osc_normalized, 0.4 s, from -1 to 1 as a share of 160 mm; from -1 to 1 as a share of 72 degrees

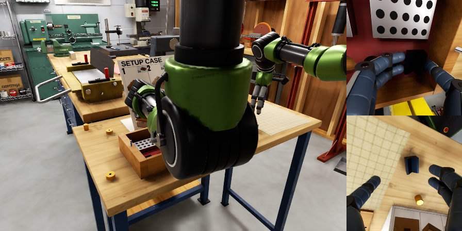R 631 -88 93, -11 7 -99, -83 55 13, 80, tips 0 -49 145, 12 48 147, -12 48 147. L 462 214 34, 17 -26 -95, 49 -82 31, 31, tips 0 41 146, 12 -7 144, -12 -7 144. Base. Camera -178 260 427, 91 -2 -41, -2 -100 0

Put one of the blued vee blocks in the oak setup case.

[0.000, 0.000, 0.000, 0.000, 0.000, 0.000, -0.28, 0.000, 0.000, 0.000, 0.000, 0.000, 0.000, 0.000, 0.000, 0.000, 0.000, 0.000, 0.000, 0.000, 0.000, 0.000, 0.31, 0.000, 0.017, 0.000, 0.000, 0.023, -0.005, 0.000, 0.016, 0.000, 0.000, 0.000, 0.000]
